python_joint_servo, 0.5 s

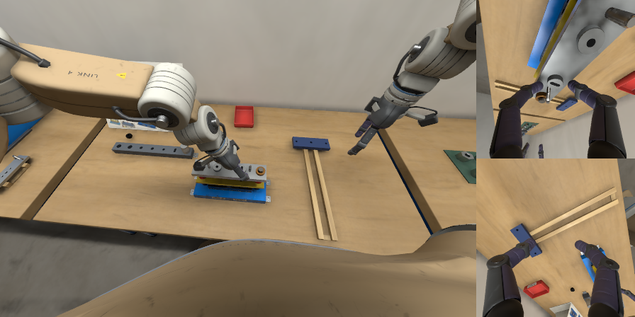R joints 135 58 -131 116 -79 19 6, 332 -402 232, 0 0 -100, -72 70 0, 65, tips 0 -41 146, 0 40 147. L joints 101 0 -104 102 -53 -4 29, 336 -59 165, 10 -38 -92, 96 28 -2, 41, tips 0 29 146, 0 -29 147. Torso joints 540. Base. Head -9 56. Camera 89 -13 596, 55 -8 -83, -15 -99 0
right.servo_j([2.365, 1.012, -2.279, 2.032, -1.383, 0.334, 0.111])
right.gripper.move(0.065)
right.move_thumb(0.000, -0.041, 0.146)
right.move_index(0.000, 0.040, 0.147)
left.servo_j([1.763, -0.001, -1.818, 1.779, -0.928, -0.061, 0.505])
left.gripper.move(0.041)
left.move_thumb(0.000, 0.029, 0.146)
left.move_index(0.000, -0.029, 0.147)
torso.move(0.540)
base.move(0.000, 0.000, 0.000)
head.move(-0.152, 0.983)

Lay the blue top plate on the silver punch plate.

right.servo_j([2.062, 0.821, -2.305, 1.630, -1.177, 0.297, -0.286])
right.gripper.move(0.066)
right.move_thumb(0.000, -0.042, 0.146)
right.move_index(0.000, 0.041, 0.146)
left.servo_j([1.912, 0.159, -1.702, 1.943, -1.061, 0.084, 0.627])
left.gripper.move(0.040)
left.move_thumb(0.000, 0.028, 0.146)
left.move_index(0.000, -0.028, 0.146)
